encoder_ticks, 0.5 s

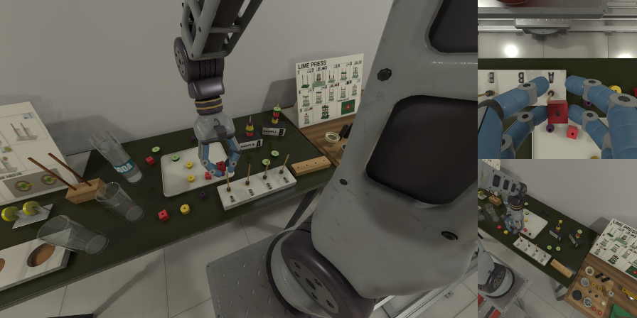R joints -16 5 129 6 65 -79, 577 105 179, -34 0 -94, -3 100 1, 16, tips 18 -16 147, 18 16 147, -18 18 147, -18 -18 147. Torso joints 350. Base. Head -21 48. Camera 305 162 519, 62 -24 -75, -36 -93 0
1862,2109,3514,2115,2792,1153,16,18,-16,147,18,16,147,-18,18,147,-18,-18,147,350,0,0,2048,1807,2598

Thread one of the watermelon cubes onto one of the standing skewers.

1891,2123,3510,2106,2780,1144,16,18,-16,147,18,16,146,-18,9,144,-18,-10,144,350,0,0,2048,1808,2598
